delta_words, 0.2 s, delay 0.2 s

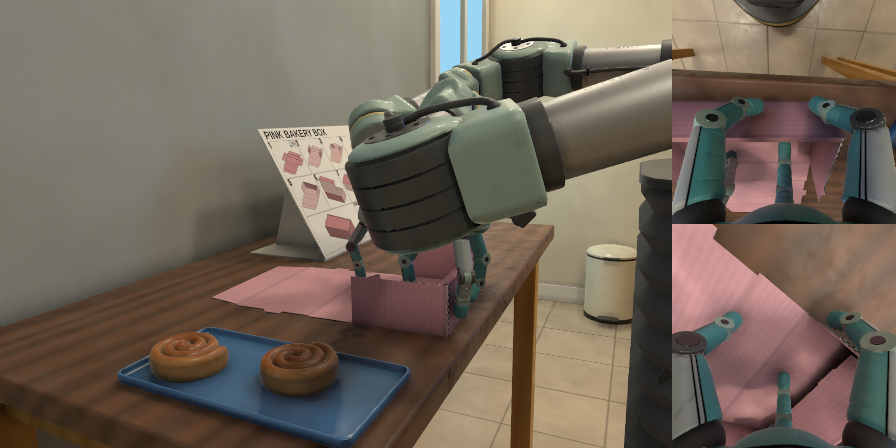R 91 244 857, 13 98 13, 95 -8 -30, 104, tips 0 -60 147, 52 30 147, -52 30 147. L 146 231 675, 0 100 0, 7 0 -100, 63, tips 0 40 146, 30 -17 147, -38 -21 147. Base. Camera 1067, -1 18 98, 100 4 0

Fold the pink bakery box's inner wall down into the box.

R right 1 down 7 near 1 tipaway 1 open 7i499500500m489502500 L right 4 down 8 near 1 tipaway 0 close 5t500500500i494503500m502500500 B500500500
